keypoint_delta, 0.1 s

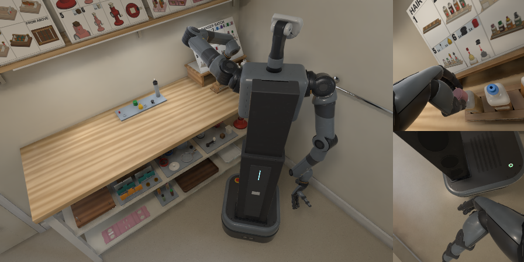R 562 1430 712, 21 47 -86, -46 82 33, 96, tips 17 -13 122, 29 106 123, 6 107 125, -18 107 121. L 103 882 1490, 0 100 0, 83 0 -56, 23, tips 17 -28 123, 25 -67 124, 6 -67 124, -13 -42 57. Base. Camera 1896, -5 70 71, 100 8 0

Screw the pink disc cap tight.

R500500500t500500500 L499501499479500501522500500t502480494i499510497m500509497r500500500 B500500500
